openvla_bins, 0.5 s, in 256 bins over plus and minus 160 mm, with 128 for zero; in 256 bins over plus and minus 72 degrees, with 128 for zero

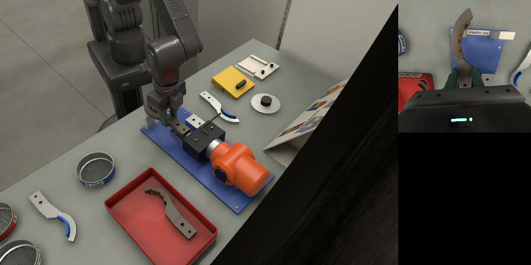R -90 -41 857, -2 65 76, 60 -60 53, 30. Base. Camera 723, 2 -65 -76

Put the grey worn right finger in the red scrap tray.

122 128 103 128 128 128 51 128 128 128
